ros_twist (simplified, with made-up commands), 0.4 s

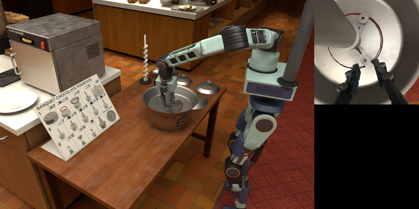R 469 180 163, -3 -22 -98, -100 8 1, 33. Base. Camera 151 1313 923, 27 -80 -54, -95 -33 1

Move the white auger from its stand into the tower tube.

twist: {linear: {x: -0.013, y: 0.058, z: 0.117}, angular: {x: -0.05, y: -0.01, z: 0.04}}
gripper: {position: 0.033}
cmd_vel: {linear: {x: 0.000, y: 0.000}, angular: {z: 0.000}}
